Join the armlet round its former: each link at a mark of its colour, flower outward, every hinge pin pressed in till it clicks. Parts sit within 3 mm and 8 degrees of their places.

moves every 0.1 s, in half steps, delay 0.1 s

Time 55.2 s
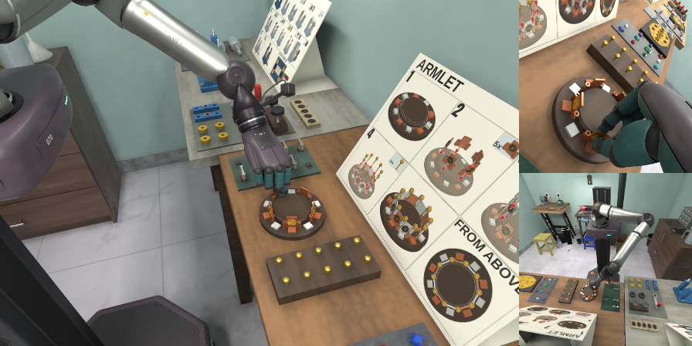C540 R500623383503600493546492412000t515538625i516556626m506546563r490542556l478542551e412528436

Ri500502500
Rt500498500i499499500m500498503r500500503l500499503
Ri499499500m500499504r500499504
Rt500492500i499506500m500499507r500498507l501498506
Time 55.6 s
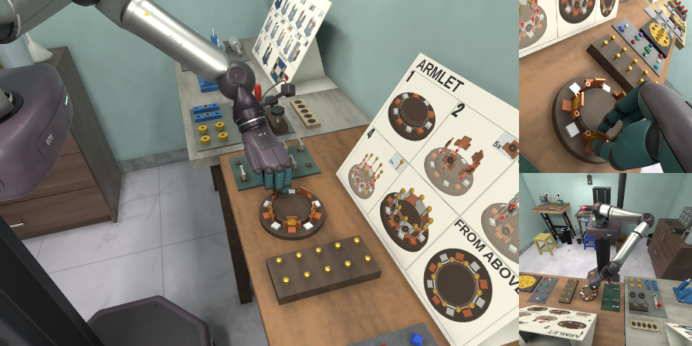C540 R500623383503600493546492412000t515536625i516558626m506544565r490542558l478541552e411528436

hold
Rm500500502r500500504l500500503
Rm500500502r500500502l500500502
Rm500500502r500500502
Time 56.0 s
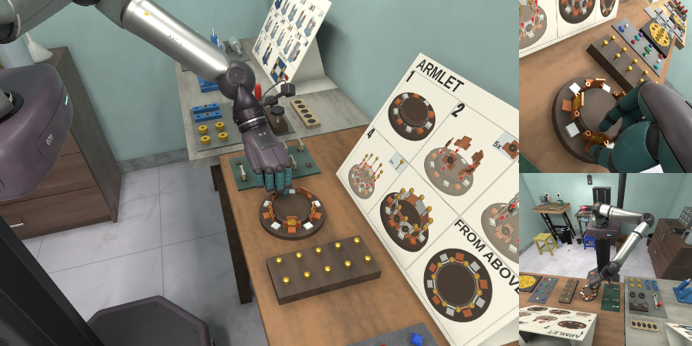C540 R500623383503600493546492412010t515529625i515564626m506544570r490540564l478540558e411528436

Rm500500502
R499494497m500500502r500500501l500500501
R499486497m500500502
R496472499500496500500m500500502
R493456501500492500500
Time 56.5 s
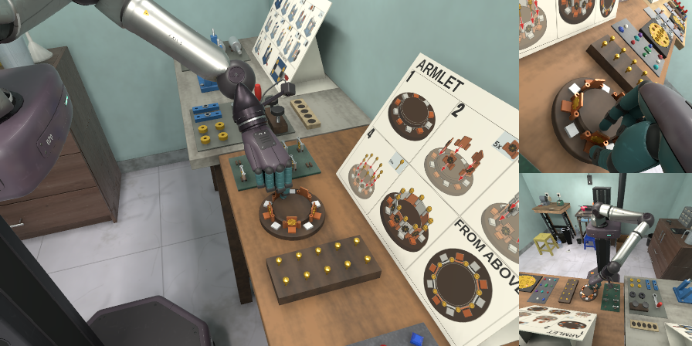C540 R500622383503600493546492412011t515529625i515565626m506544573r490540566l478539559e411527436

R486452509500474500500
R474462522502450501500
R459480533503424503500
R447492541504402506500
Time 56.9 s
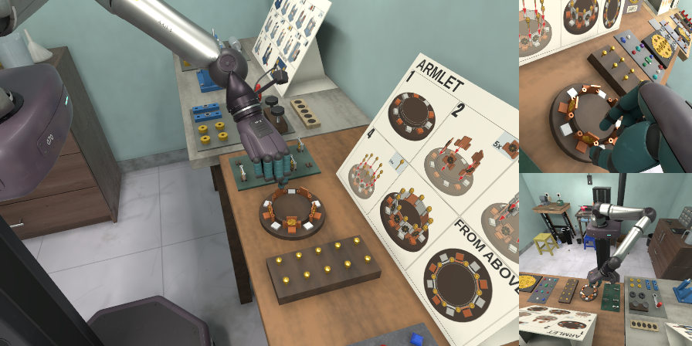C540 R497615385504600495561493421011t515529625i515565626m506544574r490540566l478540559e408514436

R438498546502386505500
R436498552502376505500e642322389
R439500562505376504500e636376391
R442508563507386505500e612434414
